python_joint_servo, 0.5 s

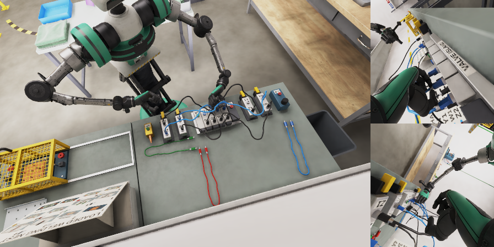R joints 4 87 -43 135 40 13 -67, 370 -127 181, 91 33 -26, -35 94 0, 12, tips 17 28 107, 17 66 108, 6 43 74, -10 40 66, -21 39 59. L joints 49 43 -72 68 -8 43 -23, 592 114 98, 87 -48 -14, 48 88 0, 0, tips 17 -36 105, 18 -59 107, 6 -44 70, -10 -41 64, -21 -39 58. Torso joints 334. Base. Camera 900 -344 992, -38 26 -89, 69 71 -9
right.servo_j([0.077, 1.513, -0.756, 2.365, 0.704, 0.232, -1.162])
right.gripper.move(0.012)
right.move_thumb(0.017, 0.028, 0.107)
right.move_index(0.017, 0.066, 0.108)
right.move_middle(0.006, 0.043, 0.074)
right.move_ring(-0.010, 0.040, 0.066)
right.move_little(-0.021, 0.039, 0.059)
left.servo_j([0.855, 0.752, -1.264, 1.191, -0.135, 0.745, -0.409])
left.gripper.move(0.000)
left.move_thumb(0.017, -0.036, 0.105)
left.move_index(0.018, -0.059, 0.107)
left.move_middle(0.006, -0.044, 0.070)
left.move_ring(-0.010, -0.041, 0.064)
left.move_little(-0.021, -0.039, 0.058)
torso.move(0.334)
base.move(0.000, 0.000, 0.000)

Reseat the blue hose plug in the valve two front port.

right.servo_j([0.076, 1.513, -0.756, 2.365, 0.705, 0.232, -1.164])
right.gripper.move(0.011)
left.servo_j([0.829, 0.821, -1.255, 1.286, -0.129, 0.718, -0.409])
left.gripper.move(0.007)
left.move_thumb(0.018, -0.030, 0.107)
left.move_index(0.018, -0.061, 0.108)
left.move_middle(0.006, -0.043, 0.073)
left.move_ring(-0.010, -0.041, 0.066)
left.move_little(-0.021, -0.040, 0.059)
